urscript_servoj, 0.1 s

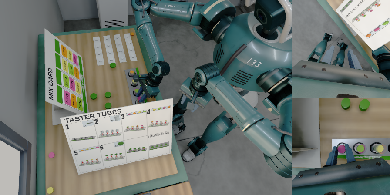R joints 89 46 -114 125 -131 71 96, 421 -173 74, 41 -4 -91, -10 -100 1, 24. L joints 110 22 -96 119 -73 83 112, 324 30 244, 0 0 -100, 31 -95 0, 42. Torso joints 429. Base. Camera 721 231 945, -32 -39 -86, -85 52 9
servoj([1.5513, 0.7990, -1.9970, 2.1823, -2.2935, 1.2441, 1.6831]) # right
rq_move(200) # right
servoj([1.9273, 0.3896, -1.6794, 2.0717, -1.2695, 1.4427, 1.9621]) # left
rq_move(159) # left
set_torso([0.429])
set_base([0.000, 0.000, 0.0000])

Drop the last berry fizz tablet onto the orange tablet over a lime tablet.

servoj([1.5455, 0.8014, -1.9980, 2.1807, -2.3010, 1.2374, 1.6847]) # right
rq_move(214) # right
set_base([0.000, 0.000, 0.0002])
